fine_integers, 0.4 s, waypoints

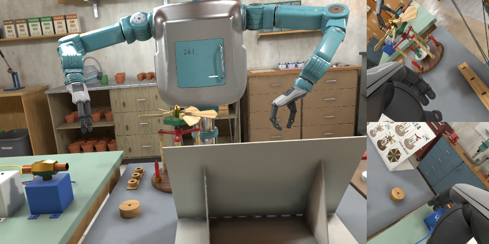R 458 -379 243, 0 1 -100, 93 37 0, 96, tips 15 -12 123, 21 106 124, 4 106 125. L 349 278 167, 0 0 -100, -16 99 0, 21, tips 15 -29 124, 21 -65 125, 4 -64 125. Base. Camera 1400 2 469, -97 -7 -25, -5 100 -8
45796,-37917,24281,-17647,-25972,-100,9600,1502,-1221,12271,2150,10554,12425,412,10621,12536,34893,27789,16682,2581,-31305,46,2078,1491,-2872,12388,2140,-6479,12543,382,-6421,12490,0,0,0

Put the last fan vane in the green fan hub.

45798,-37922,24284,-17652,-25973,-85,9600,1507,-1234,12266,2145,10562,12462,414,10642,12533,26961,40218,9647,100,-31411,7,2074,1494,-2847,12391,2140,-6403,12545,383,-6364,12486,2,-4,0
